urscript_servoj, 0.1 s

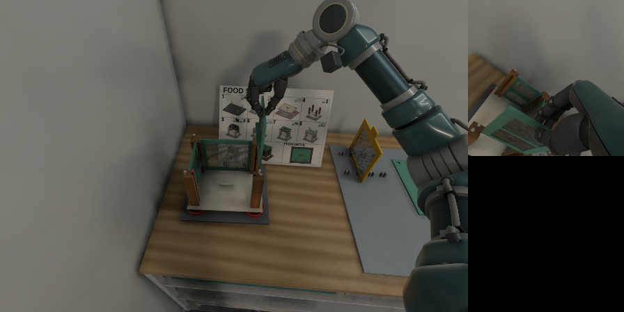R joints 69 48 -44 91 99 -88 -37, 554 -168 384, 3 3 -100, 26 97 4, 1, tips 16 38 125, 25 53 125, 7 55 125, -10 43 56, -22 41 51. Torso joints 846. Base. Head -10 48. Camera 131 -19 715, 65 -12 -75, -18 -98 0
servoj([1.2034, 0.8439, -0.7644, 1.5846, 1.7244, -1.5391, -0.6390])
rq_move(254)
set_thumb([0.016, 0.038, 0.125])
set_index([0.025, 0.053, 0.125])
set_middle([0.007, 0.055, 0.125])
set_ring([-0.010, 0.043, 0.056])
set_little([-0.022, 0.041, 0.051])
set_torso([0.846])
set_base([0.000, 0.000, 0.0000])
set_head([-0.1797, 0.8438])

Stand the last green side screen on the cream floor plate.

servoj([1.1951, 0.8427, -0.7662, 1.5839, 1.7207, -1.5321, -0.6434])
rq_move(255)
set_thumb([0.018, 0.056, 0.118])
set_index([0.021, 0.044, 0.121])
set_middle([0.005, 0.047, 0.121])
set_ring([-0.011, 0.042, 0.056])
set_little([-0.021, 0.041, 0.051])
